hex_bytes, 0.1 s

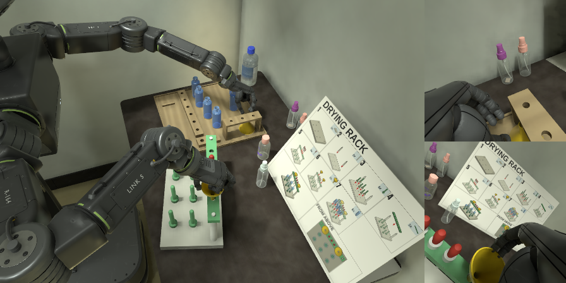R -6 668 453, 0 100 0, 100 0 7, 51, tips 13 8 105, 20 71 105, 5 70 105, -8 35 50, -18 34 45. L 112 803 863, 12 91 -39, -93 -4 -37, 19, tips 13 -23 105, 20 -55 105, 5 -56 106, -8 -33 56, -18 -33 50. Base. Camera 875, -1 75 67, 100 1 0

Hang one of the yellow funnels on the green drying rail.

80180782A8008008008EC800800800800800800800800800800800800800800800800800800800800800C36800800800800800800800800800800800800800800800800800800
